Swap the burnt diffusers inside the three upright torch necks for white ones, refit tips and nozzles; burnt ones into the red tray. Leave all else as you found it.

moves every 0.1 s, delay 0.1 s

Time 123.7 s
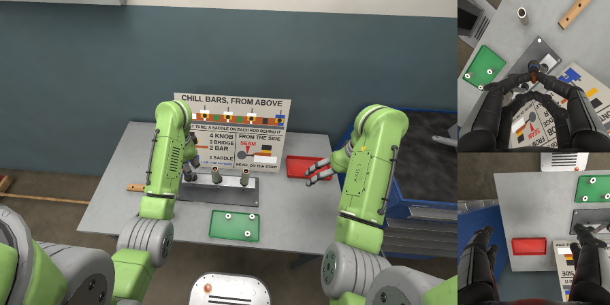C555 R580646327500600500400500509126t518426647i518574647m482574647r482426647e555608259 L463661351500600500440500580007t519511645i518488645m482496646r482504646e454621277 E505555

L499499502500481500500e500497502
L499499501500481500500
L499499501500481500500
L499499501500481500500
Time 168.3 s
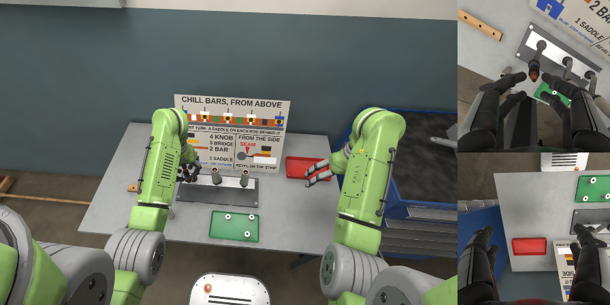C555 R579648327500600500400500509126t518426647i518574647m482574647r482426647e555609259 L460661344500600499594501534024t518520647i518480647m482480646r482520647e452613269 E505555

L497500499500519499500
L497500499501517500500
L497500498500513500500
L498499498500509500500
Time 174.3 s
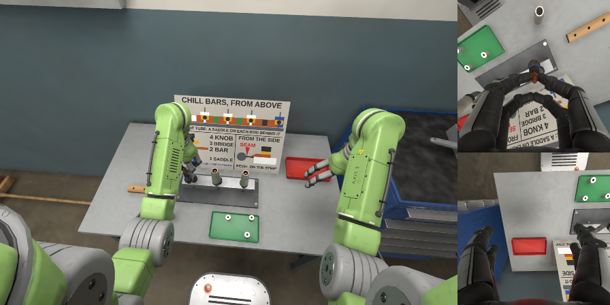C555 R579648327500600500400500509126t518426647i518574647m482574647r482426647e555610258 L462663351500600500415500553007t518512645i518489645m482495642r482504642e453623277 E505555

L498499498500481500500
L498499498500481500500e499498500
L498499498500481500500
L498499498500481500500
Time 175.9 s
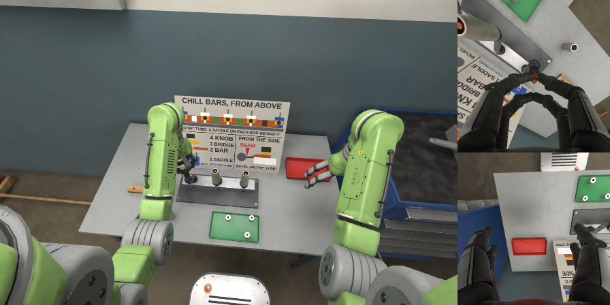C555 R580649327500600500400500509126t518426647i518574647m482574647r482426647e555610258 L456664352500600501417501444007t518512645i518489645m482495642r482504642e452628278 E505555

L499498495500481500500
L499498495500481500500
L499498496500481500500
L499498495500481500500
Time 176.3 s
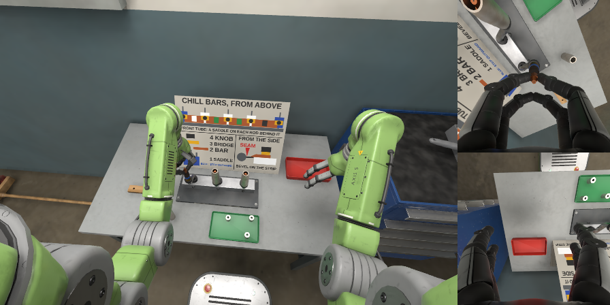C555 R580649327500600500400500509126t518426647i518574647m482574647r482426647e555610258 L455664351500600500437500422007t518511645i518489645m482495642r482504642e452629278 E505555

L500498495500481500500
L500498496500482499500
L500498496500482499500
L500498496500481500500
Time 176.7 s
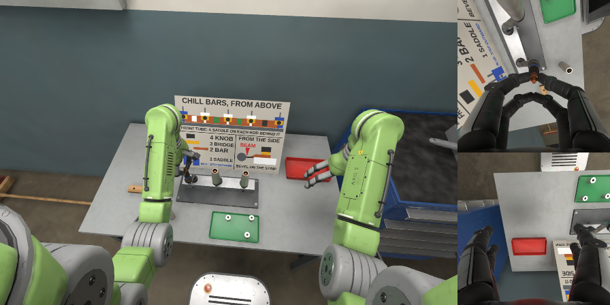C555 R580649327500600500400500509126t518426647i518574647m482574647r482426647e555610258 L455664350500600500462500407007t518511645i518489645m482495642r482504642e452629277 E505555

L500498496500481500500i499542469m500533475r500467475
L501498496500481500500
L501498496500482500500
L501498496500482500500
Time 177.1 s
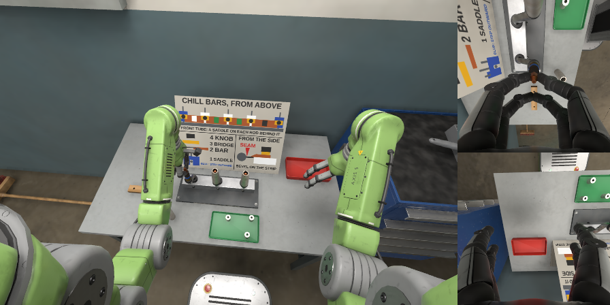C555 R580649327500600500400500509126t518426647i518574647m482574647r482426647e555610258 L454664349499600500491500400007t518511645i518489645m482495642r482504642e451629276 E505555

L501498496500481499500
L501498496500481499500
L501497496500481500500
L501497496500481500500i499542469
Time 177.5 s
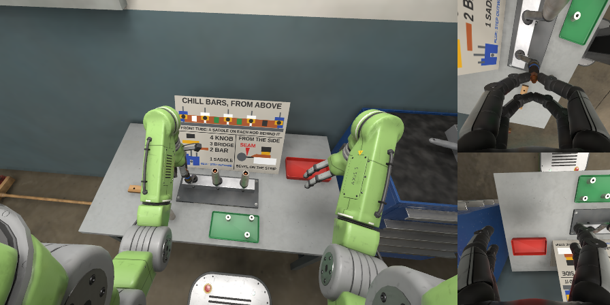C555 R580649327500600500400500509126t518426647i518574647m482574647r482426647e555610258 L454664347500600500519500402007t518511645i518489645m482495642r482504642e451629275 E505555

L502497496500482500500i499542468
L502497496500485500500i499542468
L501498497501490500500i499542468
L501498497501495499500i499542468
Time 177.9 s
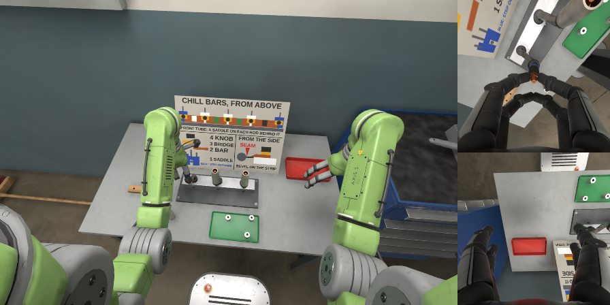C555 R580649327500600500400500509126t518426647i518574647m482574647r482426647e555610258 L455664346499600499545500411007t518511645i518489645m482495642r482504642e452629274 E505555

Li499542468e499483496
Li499543468e499482497
Li499542468e499482497
Li499542468e499482497
Li499542468e499482497
Li499542468e499482497
Li499542468e499482497
Li499542468e499482497
Li498542468e499482497
Li498542468
Li498543468
Li498543468
L501497499i498543468
Li498543468
L501496499i498542468
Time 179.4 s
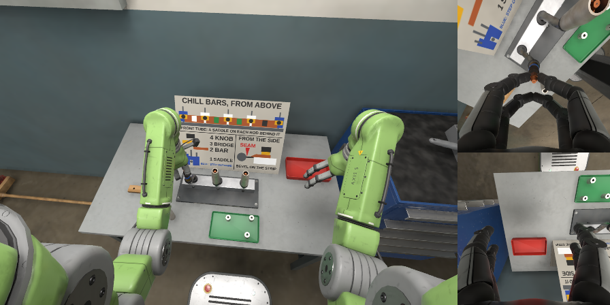C555 R580649327500600500400500509126t518426647i518574647m482574647r482426647e555610258 L455664346500600500549500413007t518511645i518489645m482495642r482504642e451629273 E505555

Re500501501 Li498542468e500493500
L501495499i498542468
Li498542468
L501499498i498542468
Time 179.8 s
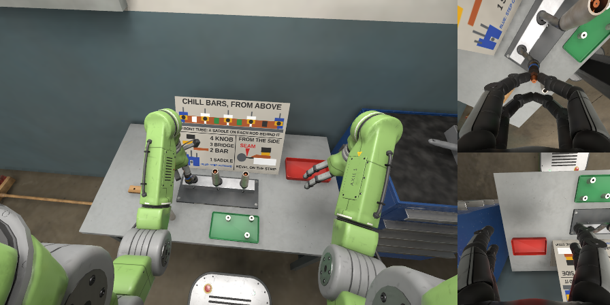C555 R580650327500600500400500509126t518426647i518574647m482574647r482426647e555611258 L455665346500600500549500413007t518511645i518489645m482495642r482504642e452628273 E505555

Li498542468
L501498498500500500500i498542468
Li498543468
Li498543468
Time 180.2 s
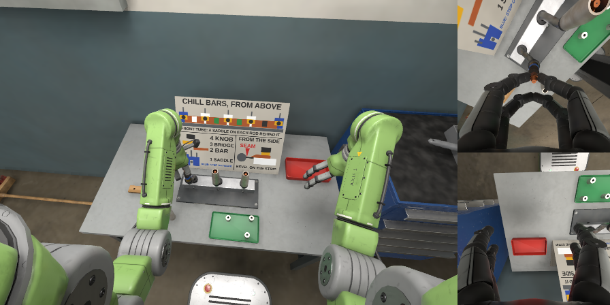C555 R580650327500600500400500509126t518426647i518574647m482574647r482426647e555611258 L455665346499600500549500413007t518511645i518489645m482495642r482504642e452629273 E505555

Li498542468
L500499499500500500500i498542468
Li498542468
Li498542468
R500499499 Li498542468
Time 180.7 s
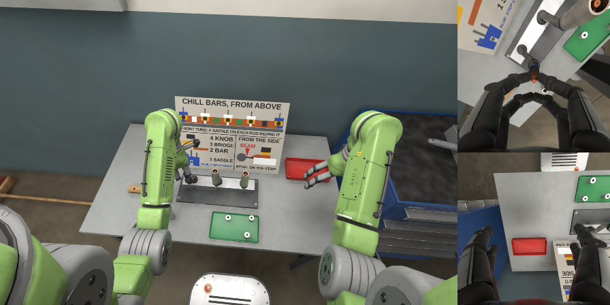C555 R579650327500600500400500509126t518426647i518574647m482574647r482426647e555611259 L455665346499600500549500413007t518511645i518489645m482495642r482504642e451629274 E505555

Li498542468
Li498542468
L500499499i498542468
Li498542468
Lt501475486i498536476m500528481r500472481
Lt500490495i499515493m500512494r500488494
Lt500501500i500500501m500500501r500500501
Li500499500m500499500r500501500
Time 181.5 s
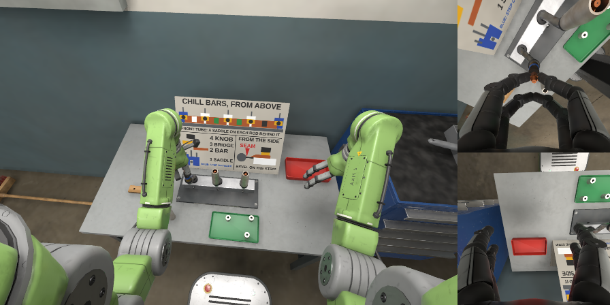C555 R579650327500600500400500509126t518426647i518574647m482574647r482426647e555611259 L455665346499600500549500413008t519512645i518488645m482494642r482504642e451629274 E505555

Lt500501500i500499500m500499500r500501500
Lt500501499i500499499m500499499r500501499
L500500499t500503499i500497499m500498499r500502499
Lt500503500
Lt500501500i500498500r500502500
Lt500501501i500497501m500494502r500507502
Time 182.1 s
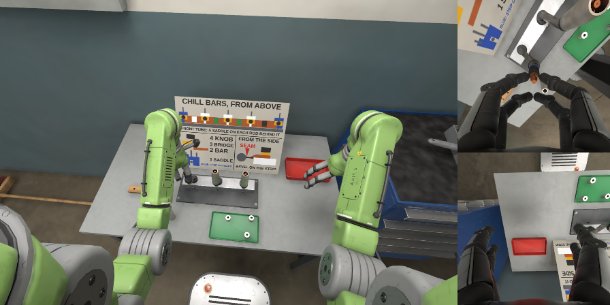C555 R579650327500600500400500509126t518426647i518574647m482574647r482426647e555611259 L455665346499600500549500413017t518517645i518484645m482491642r482508642e451629274 E505555

Lt500502501m500492503r500509503
L500499499500504500500i500497501m500492503r500509503
Re500501501 L500498499500508499500t500502501r500506503e500494499
L499498500500513499500m500497502
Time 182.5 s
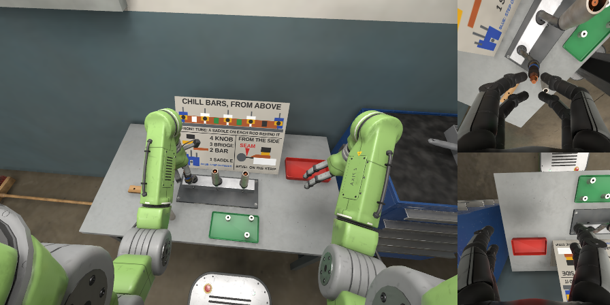C555 R579650327500600500400500509126t518426647i518574647m482574647r482426647e555611259 L455665346499600500545500411022t518519646i518481646m482483645r482517645e451629274 E505555

L499499502500517500500m500498501r500502501
L499499502501519500500
L499499502501519500500m500499500
L499500502500519500500
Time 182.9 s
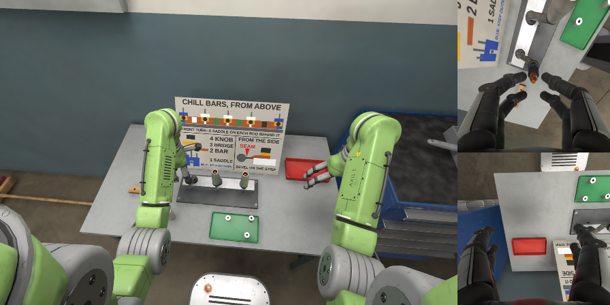C555 R579651327500600500400500509126t518426647i518574647m482574647r482426647e555613259 L454665347500600500521500402023t518520647i518481646m482481646r482520647e451627274 E505555

L499499502500519500500
L499499502500519500500
L500500501500519500500
L500500502500518500500
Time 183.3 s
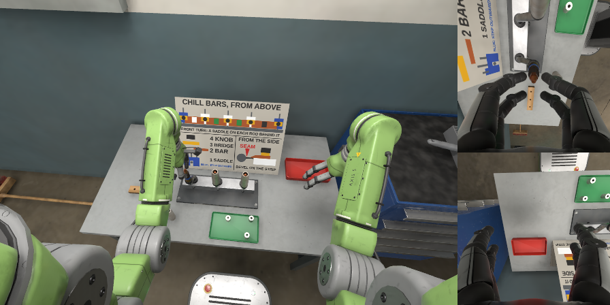C555 R579651327500600500400500509126t518426647i518574647m482574647r482426647e555612259 L454665349500600500492500400023t518520647i518481646m482480647r482520647e451626275 E505555

L500499502500519500500
L501499502500519500500
L501499502501519500500
L501499502501519500500
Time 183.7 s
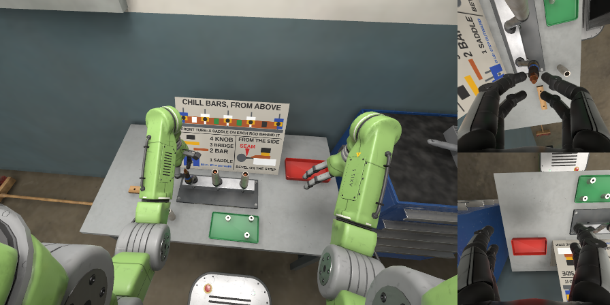C555 R579651327500600500400500509126t518426647i518574647m482574647r482426647e555612259 L455665350500600500464500407023t518520647i518481646m482480647r482520647e451625276 E505555

L501499501500519500500
L502499501500518500500
L502499501500518500500
L502499501500519500500
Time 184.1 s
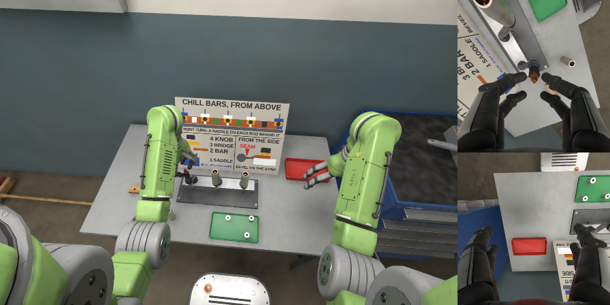C555 R579651327500600500400500509126t518426647i518574647m482574647r482426647e555612259 L455665351500600500439500421023t518520647i518481646m482480647r482520647e451623276 E505555

L502499501500519500500
L502500500500519500500
L502500500500519500500
L502500500500519500500
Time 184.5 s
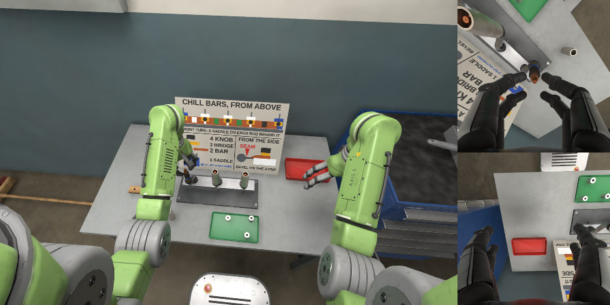C555 R579651327500600500400500509126t518426647i518574647m482574647r482426647e555612259 L457665352500600500419500442023t518520647i518481646m482480647r482520647e452622277 E505555

L502499500501519500500
L502499500501518500500
L502500500500518500500
L502500500500519500500
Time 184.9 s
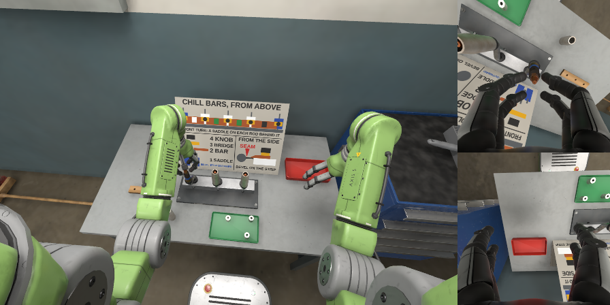C555 R579651327500600500400500509126t518426647i518574647m482574647r482426647e555612259 L458665352500600500406500467023t518520647i518481646m482480647r482520647e452621277 E505555

L503499500500519500500
L503499500500519500500
L503499500500519500500
L503499499500519500500
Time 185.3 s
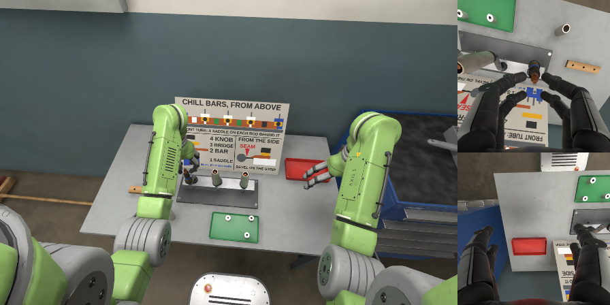C555 R579651327500600500400500509126t518426647i518574647m482574647r482426647e555612259 L459665353500600500400500496023t518520647i518481646m482480647r482520647e452620277 E505555

L502499499500519500500
L502499499500519500500
L503499498500519500500
L503500498500518500500
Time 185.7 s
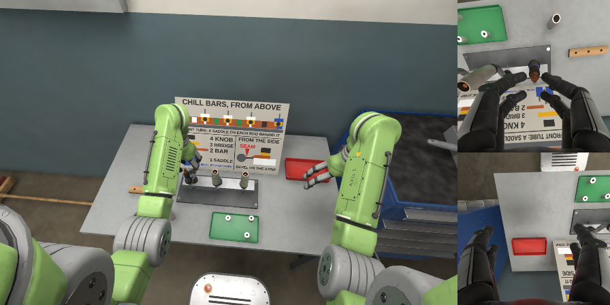C555 R579651327500600500400500509126t518426647i518574647m482574647r482426647e555612259 L460665353500600500403500525023t518520647i518481646m482480647r482520647e453619277 E505555

L502500498500518499500
L502499498500519499500
L502499498500519500500
L503499497500519500500
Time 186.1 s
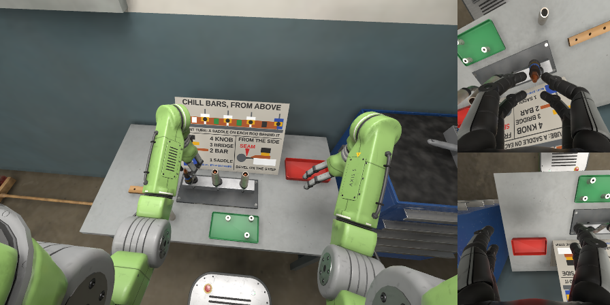C555 R579651327500600500400500509126t518426647i518574647m482574647r482426647e555612259 L461665352500600500414501551023t518520647i518481646m482480647r482520647e453618277 E505555

L503499497501519500500
L502500497501519500500
L502500496500519500500
L501499497500518500500
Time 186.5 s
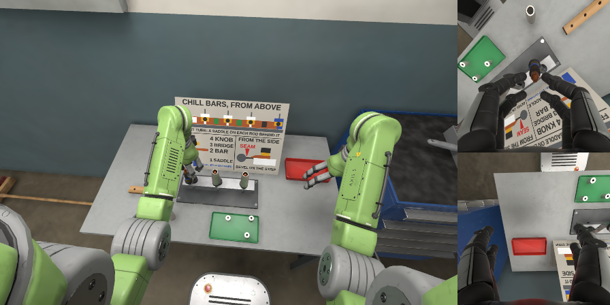C555 R579651327500600500400500509126t518426647i518574647m482574647r482426647e555612259 L463665351500600500433500574023t518520647i518481646m482480647r482520647e453617275 E505555

L501499497500518500500
L501499496500519500500
L501499496500519500500
L501499496500519500500
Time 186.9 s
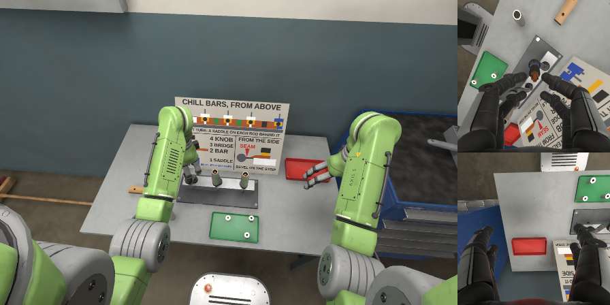C555 R579651327500600500400500509126t518426647i518574647m482574647r482426647e555612259 L463665350500600500456500590023t518520647i518481646m482480647r482520647e453615274 E505555

L501499496500519500500
L500500496500519500500
L500500496500519500500
L500499496500519500500
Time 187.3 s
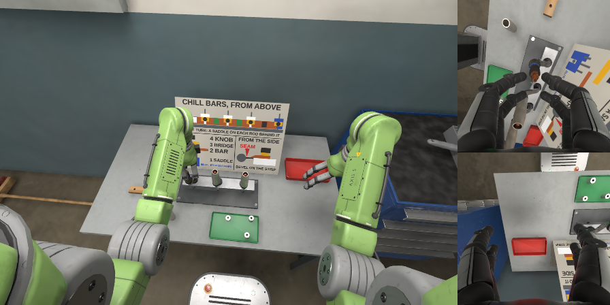C555 R579651327500600500400500509126t518426647i518574647m482574647r482426647e555612259 L464665349500600500484500599023t518520647i518481646m482480647r482520647e453614273 E505555

L500500496500518500500
L500499496500518500500
L500499495500519500500
L499500496500519500500e500503498
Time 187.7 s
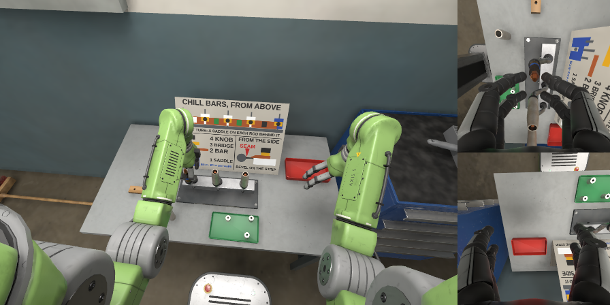C555 R579651327500600500400500509126t518426647i518574647m482574647r482426647e555613259 L464665347500600500513500599023t518520647i518481646m482480647r482520647e453613272 E505555

L499500496500519500500
L498499496500519500500
L498498497500519500500
L498499497500518500500e500503499
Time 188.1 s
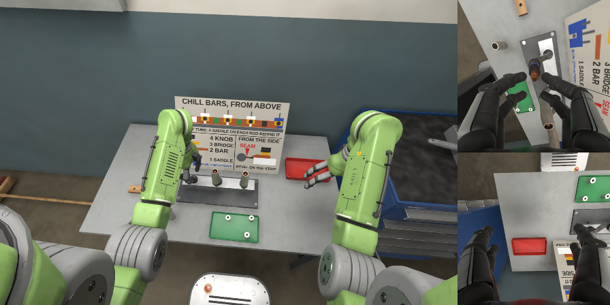C555 R579650327500600500400500509126t518426647i518574647m482574647r482426647e555612259 L463664346500600500541500591023t518520647i518481646m482480647r482520647e453613270 E505555

L499500496500518500500e500504498
L498500496500519500500
L498499497500519500500
L498500496500519500500
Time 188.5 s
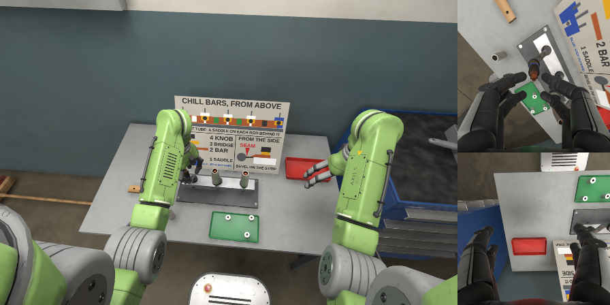C555 R579649327500600500400500509126t518426647i518574647m482574647r482426647e555611259 L463663345500600500565500576023t518520647i518481646m482480647r482520647e452612269 E505555

L498499497500519500500
L497500497500519500500
L497500497500519500500
L498499497500519499500
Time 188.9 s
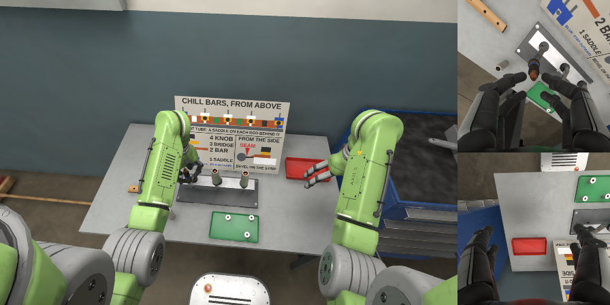C555 R579649327500600500400500509126t518426647i518574647m482574647r482426647e555611259 L461664344500600500584501554023t518520647i518481646m482480647r482520647e452611268 E505555

L498499498500518500500
L497499498500518500500
L497500498500519500500
L497500499500519500500
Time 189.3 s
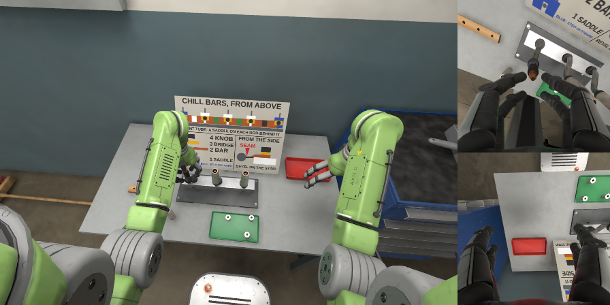C555 R579649327500600500400500509126t518426647i518574647m482574647r482426647e555611259 L460663343500600499596500528023t518520647i518481646m482480647r482520647e452609268 E505555

L497499499500518500500
L497499499500515500500
L497499499500511500500
L498499499500506500500
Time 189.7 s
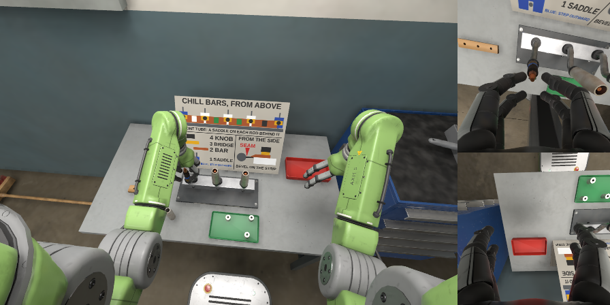C555 R579649327500600500400500509126t518426647i518574647m482574647r482426647e555611259 L459663343500600499600500503023t518520647i518481646m482480647r482520647e452608267 E505555

hold
L500500499
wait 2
L499500499
L499501499t500497500i500502500m500503500r500497500
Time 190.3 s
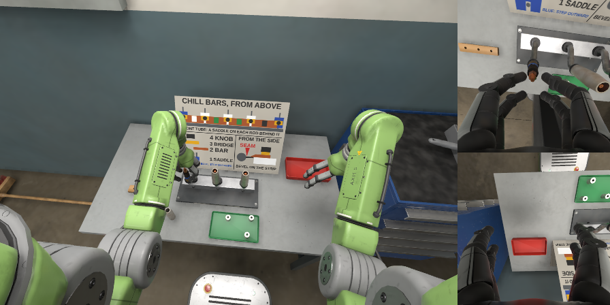C555 R579649327500600500400500509126t518426647i518574647m482574647r482426647e555611259 L459663343500600499600500500023t518520647i518481646m482480647r482520647e452608267 E505555

Re500499501 L499501499t500496499i500505499m500505499r500494499e500507500
Re500498500 L499501499t500486494i500520492m500521491r500479491e500508500
Lt500499500i500501500m500501500r500499500
Lt500491497i500514495m500513495r500487495
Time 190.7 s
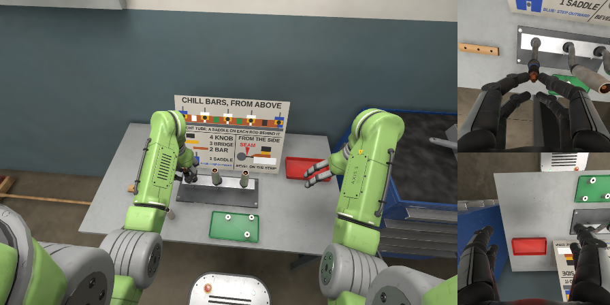C555 R579649327500600500400500509126t518426647i518574647m482574647r482426647e555610259 L459663343500600499600500500010t518513644i518487644m482492642r482507642e452609267 E505555

Lt500489496i500517493m500512495r500488495
Lt500480490i500529484m500525486r500475486
Lt500472483i500539473m500532477r500468477
Li500539472m500532476r500468476
Lt500470482i500541471m500534475r500466475
hold
Lt500471482
Li500542470
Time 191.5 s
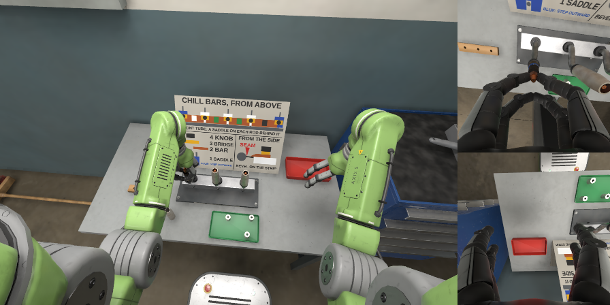C555 R579649327500600500400500509126t518426647i518574647m482574647r482426647e555610259 L459663343500600499600500500007t518511644i518488644m482495642r482504642e452609268 E505555

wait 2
L500499500501496500500
L501499500501492500500
L502498500500487500500
L502498500500483500500
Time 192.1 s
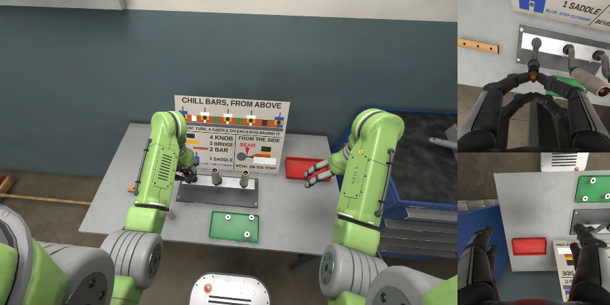C555 R579649327500600500400500509126t518426647i518574647m482574647r482426647e555610259 L459663343500600500600500508007t518511644i518488644m482495642r482504642e452610267 E505555

L502498500500481500500
L503498500500480500500
L503498501501481500500
L502498501501481500500
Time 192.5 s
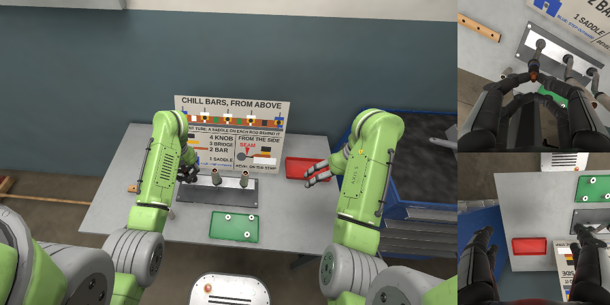C555 R579649327500600500400500509126t518426647i518574647m482574647r482426647e555610259 L460663343500600499593501536007t518511644i518488644m482495642r482504642e452611268 E505555

L502498501500481500500
L502498501500481500500
L502498501501481500500
L502499502501481500500
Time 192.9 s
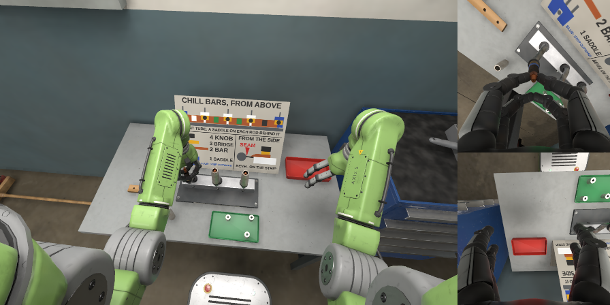C555 R579649327500600500400500509126t518426647i518574647m482574647r482426647e555610259 L462663344500600499579500561007t518511644i518488644m482495642r482504642e452613269 E505555

L502499502500481500500
L502499502500481500500
L502499502500481500500
L501499502500481500500
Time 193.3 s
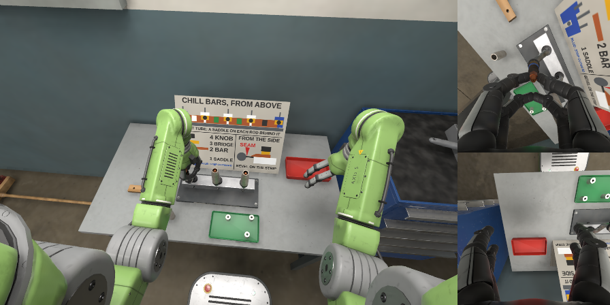C555 R579649327500600500400500509126t518426647i518574647m482574647r482426647e555610259 L463663345500600499558500581007t518510644i518488644m482495642r482504642e453614271 E505555

L502499503501481500500
L502499503501481500500
L501498503500481500500
L501499503500482500500
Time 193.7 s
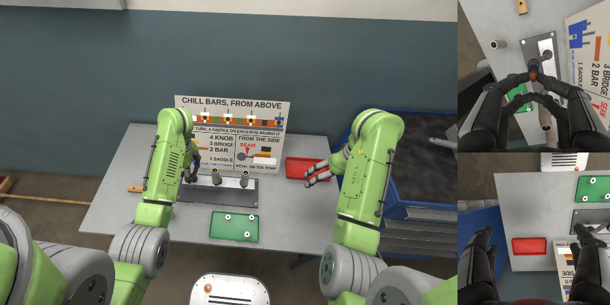C555 R579649327500600500400500509126t518426647i518574647m482574647r482426647e555610259 L464663347500600500532500595007t518510644i518488644m482495642r482504642e453616272 E505555

L501499503500482500500
L501499503500481500500
L501499503500481500500
L500499503500481500500
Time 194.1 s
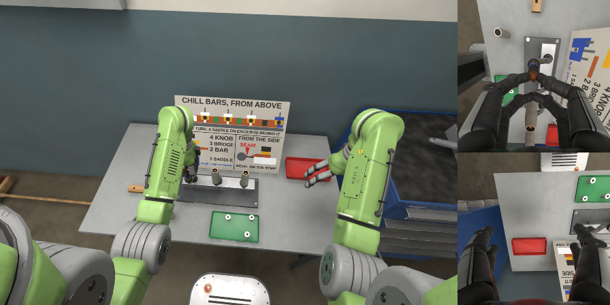C555 R579649327500600500400500509126t518426647i518574647m482574647r482426647e555610259 L464663348501600499503501600007t518510644i518488645m482495642r482504642e453617274 E505555

L500499503501481500500
L500499503501482501500
L499499503500482500500
L499499502500481500500
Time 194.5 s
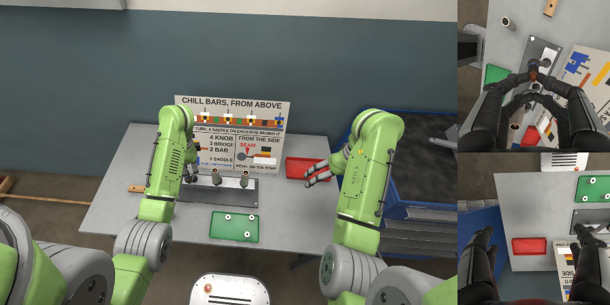C555 R579649327500600500400500509126t518426647i518574647m482574647r482426647e555610259 L464663350500600500475500597007t518510644i518488645m482495642r482504642e453619275 E505555

L499499502500481500500
L498499502500482500500
L498499502500481500500
L498499502500481500500
